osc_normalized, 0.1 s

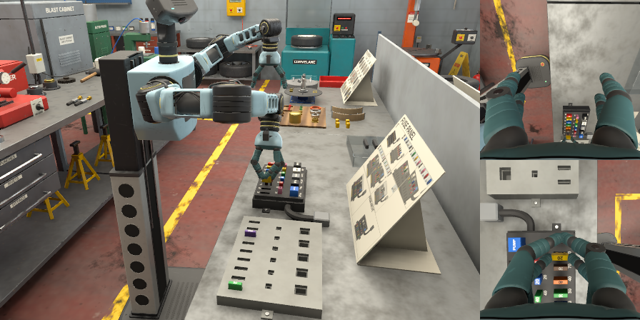R 382 -196 961, -5 -43 -90, -99 11 1, 0, tips 19 -2 130, 19 6 132, -19 19 131, -19 -20 130. L 381 310 1128, 0 0 -100, 99 -11 0, 112, tips 19 66 131, 19 -66 131, -19 -66 131, -19 66 131. Base. Camera 396 -1248 1473, -8 91 -40, 100 8 -1

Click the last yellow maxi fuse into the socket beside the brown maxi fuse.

[0.002, 0.000, -0.016, 0.000, 0.000, 0.000, 1.00, 0.000, 0.000, 0.000, 0.000, 0.000, 0.000, 0.000, 0.000, 0.000, 0.000, 0.000, 0.000, -0.001, -0.003, 0.001, 0.000, 0.000, 0.000, -1.00, 0.000, 0.000, 0.000, 0.000, 0.000, 0.000, 0.000, 0.000, 0.000, 0.000, 0.000, 0.000, 0.000, 0.000, 0.000]
